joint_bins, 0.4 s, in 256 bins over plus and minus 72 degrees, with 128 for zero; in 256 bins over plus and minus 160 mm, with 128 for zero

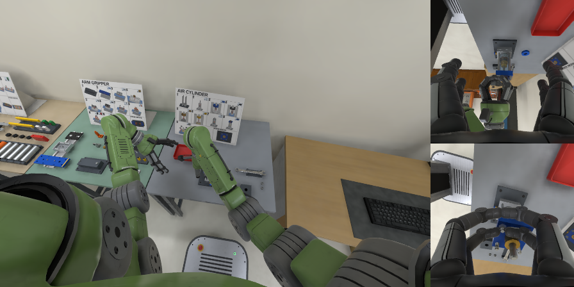R joints -43 20 15 81 114 154 142, 430 123 150, 0 0 -100, 97 26 0, 0, tips 18 -6 129, 18 5 129, -18 12 131, -18 -12 131. L joints 34 -12 78 33 142 165 -96, 449 281 201, 0 -65 -76, 100 0 0, 126, tips 18 74 147, 18 -74 147, -18 -74 147, -18 74 147. Torso joints 816. Base. Camera 106 13 833, 58 8 -81, 14 -99 0

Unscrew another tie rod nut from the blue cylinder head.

128 122 136 126 128 128 94 0 128 131 124 128 123 122 128 122 121 128 133 121 128 128 128 128 128 128 128 255 128 128 128 128 128 128 128 128 128 128 128 128 128 128 128 128
